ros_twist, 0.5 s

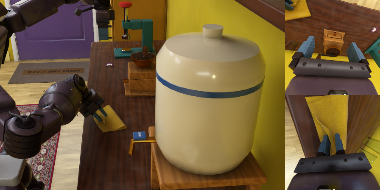R 606 -148 926, 53 19 -83, 78 28 56, 18. L 629 94 1179, 0 0 -100, 0 100 0, 94. Camera 649 -1371 1617, 9 89 -45, 100 -10 0

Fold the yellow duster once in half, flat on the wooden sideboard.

right_twist: {linear: {x: -0.046, y: -0.017, z: 0.113}, angular: {x: -0.03, y: 0.10, z: -0.01}}
right_gripper: {position: 0.086}
left_twist: {linear: {x: 0.000, y: 0.000, z: 0.000}, angular: {x: 0.00, y: 0.00, z: 0.00}}
left_gripper: {position: 0.094}
